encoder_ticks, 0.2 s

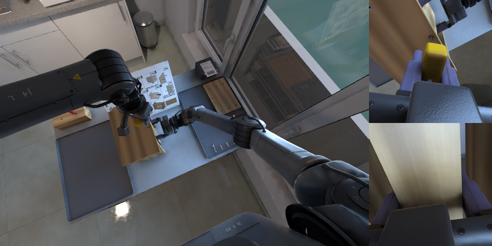R joints 38 11 -71 38 -34 58 12, 479 59 196, 4 100 0, 100 -4 0, 74. L joints 107 13 -114 98 -68 14 132, 461 38 411, -1 0 -100, -68 -73 0, 26. Torso joints 659. Base. Camera 209 -21 964, 30 -13 -94, -40 -92 0
2478,2172,1243,2477,1662,2707,2180,74,3268,2192,756,3167,1269,2212,3550,26,659,0,0,2048

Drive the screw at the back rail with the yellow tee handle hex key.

2491,2161,1218,2450,1664,2732,2182,64,3284,2181,718,3175,1311,2216,3304,0,661,0,0,2048
